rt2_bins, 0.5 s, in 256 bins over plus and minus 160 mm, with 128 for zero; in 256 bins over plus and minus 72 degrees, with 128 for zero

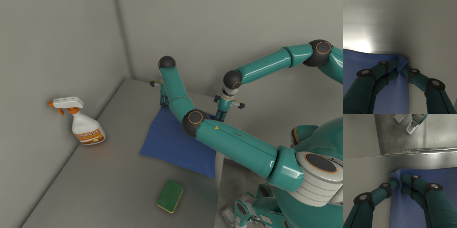R 423 172 928, -3 4 -100, -70 72 5, 5, tips 0 -13 146, 12 9 146, -12 9 146. L 619 354 929, -3 4 -100, 70 -72 -5, 7, tips 0 13 147, 12 -11 147, -12 -10 147. Camera 81 613 1620, 54 -28 -79, -46 -89 0

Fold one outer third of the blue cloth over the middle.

0 125 131 142 128 128 128 255 128 128 127 128 123 128 128 129 128 125 131 142 128 128 128 255 128 108 115 128 143 119 128 143 120
